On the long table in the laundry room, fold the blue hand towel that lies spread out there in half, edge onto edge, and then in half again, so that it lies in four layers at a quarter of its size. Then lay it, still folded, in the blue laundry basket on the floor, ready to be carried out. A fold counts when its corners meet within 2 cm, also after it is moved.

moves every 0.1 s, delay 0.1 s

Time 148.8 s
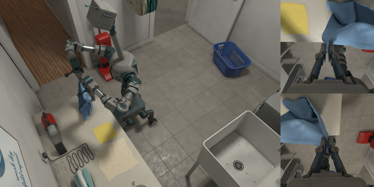C552 R368821532500600500446500584004e343786605 L401823485500600500446500584005e464790441

R488459493e517467497 L487457489e499467516
R487460493e517472494 L486458488e499466519
R486462492e518474491 L484459487e496468520
R482464490e520475488 L481461485e491472521
R478466487e520479482 L477464483e484479521
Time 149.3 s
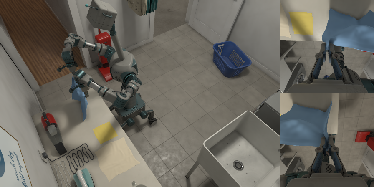C552 R361800527500600500446500584004e352770604 L394801478501600500446500584005e463772450

R473470484e520485475 L473470481e478484522
R469475481e518492467 L469476480e473487523
R470480481e514500463 L470482481499500501500e471493521
R475485484e512505464 L475486484
R485492492e507505476 L486492491
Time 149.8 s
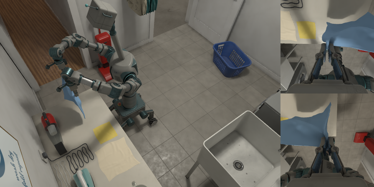C552 R347785518501600500446501584004e363762590 L379786468500600501446500584005e452763462

R495497498
hold
hold
hold
hold
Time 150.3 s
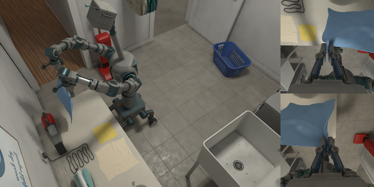C552 R343783516500600500446500584004e365763585 L376784465500600500446500584005e449763464

L500500501
R502500502
L500499502
R501499502
hold
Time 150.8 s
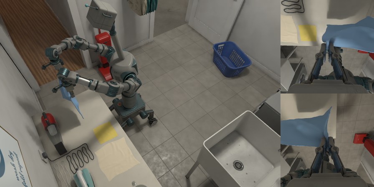C552 R343784516500600500446500584004e364763586 L375784465500600500446500584005e448763464

hold
hold
hold
hold
hold
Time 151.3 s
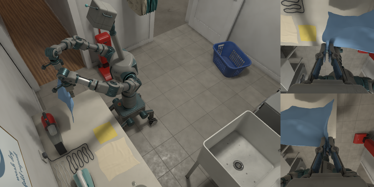C552 R343784516500600500446500584004e364763586 L375784465500600500446500584005e448763464

hold
hold
hold
hold
hold
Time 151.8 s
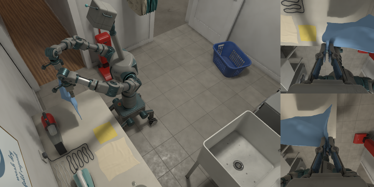C552 R343784516500600500446500584004e364763586 L375784465500600500446500584005e448763464

hold
hold
hold
hold
hold
